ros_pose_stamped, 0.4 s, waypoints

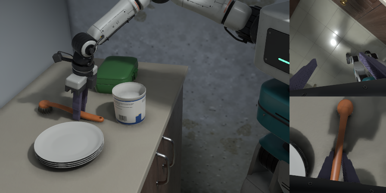R 541 -508 15, 13 -16 -98, -76 -65 0, 24. L 419 335 301, 0 0 -100, 0 -100 0, 128. Camera 850 528 669, -42 -76 -49, -87 49 -3
right_pose: {position: {x: 0.5411, y: -0.5075, z: 0.0151}, orientation: {x: 0.904, y: -0.415, z: 0.093, w: 0.043}}
right_gripper: {position: 0.0237}
left_pose: {position: {x: 0.4193, y: 0.3353, z: 0.3008}, orientation: {x: -1.000, y: 0.000, z: 0.000, w: 0.001}}
left_gripper: {position: 0.1280}

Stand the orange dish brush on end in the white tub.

right_pose: {position: {x: 0.5431, y: -0.5020, z: 0.0784}, orientation: {x: 0.883, y: -0.460, z: 0.079, w: -0.048}}
right_gripper: {position: 0.0147}
